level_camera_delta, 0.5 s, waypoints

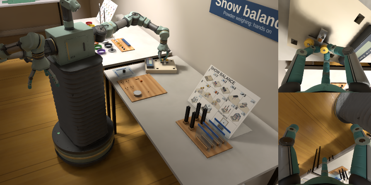R -504 724 1119, 0 100 0, 77 0 64, 142, tips 0 -82 147, 71 41 147, -71 41 147. L 220 963 1882, -1 100 0, -53 0 -85, 17, tips 0 16 146, 9 -15 145, -16 -1 145. Base. Camera 1029, 1 58 82, 100 -2 0

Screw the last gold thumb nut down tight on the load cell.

R501500500 L502500500500532500484t499481490i489532484m528495488 B500500500
